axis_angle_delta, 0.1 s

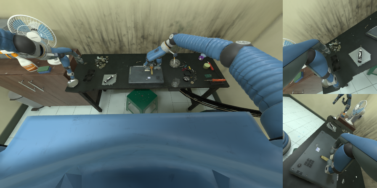R 778 -120 815, 0 0 -100, 0 100 0, 15, tips 29 46 176, 31 103 179, 11 70 120, -19 64 107. L 652 501 955, 0 0 -100, -100 0 0, 146, tips 26 11 198, 42 -161 200, 11 -161 200, -18 -64 106. Camera 91 2 1486, 51 -1 -86, -2 -100 0

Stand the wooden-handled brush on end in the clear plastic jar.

right position: -0.1 0.0 -0.5; gripper: 1.5; thumb: 0.0 0.0 0.0; index: 0.0 0.0 0.0; middle: 0.0 0.0 0.0; ring: 0.0 0.0 0.0
left position: 0.0 0.0 0.0; gripper: 14.6; thumb: 0.0 0.0 0.0; middle: 0.0 0.0 0.0; ring: 0.0 0.0 0.0
